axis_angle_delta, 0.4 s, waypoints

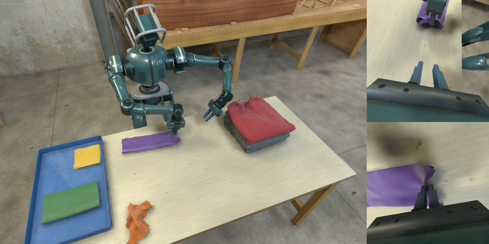R 424 64 838, 0 -14 -99, 2 99 -14, 7. L 413 290 907, 0 -64 -77, -100 0 0, 26. Base. Camera 1403 -184 1938, -68 22 -70, 30 95 0

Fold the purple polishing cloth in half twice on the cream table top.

right position: -0.1 -2.1 4.0; rotation: 0.76 0.18 -0.62 1.1; gripper: 0.6
left position: 0.0 0.0 0.0
base: 0.0 0.0 0.0
